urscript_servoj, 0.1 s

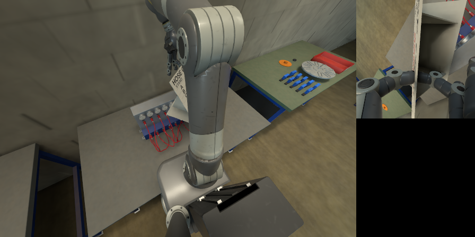R joints 9 16 4 81 -67 127 -93, 505 -146 1334, -34 -33 -88, 65 60 -47, 0, tips 0 -12 157, 30 108 170, 0 8 159, -30 95 177. Torso joints 841. Base. Head -24 56. Camera 5 128 1698, 50 -22 -83, -40 -91 0
servoj([0.1548, 0.2822, 0.0684, 1.4126, -1.1724, 2.2101, -1.6273])
rq_move(255)
set_thumb([0.000, -0.012, 0.157])
set_index([0.030, 0.108, 0.170])
set_middle([0.000, 0.008, 0.159])
set_ring([-0.030, 0.095, 0.177])
set_torso([0.841])
set_base([0.000, 0.000, 0.0000])
set_head([-0.4157, 0.9858])

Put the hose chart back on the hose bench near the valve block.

servoj([0.0834, 0.2351, 0.0942, 1.4786, -1.1622, 2.2862, -1.5122])
rq_move(254)
set_thumb([0.000, 0.007, 0.143])
set_middle([0.000, -0.022, 0.135])
set_base([0.000, 0.000, 0.0001])
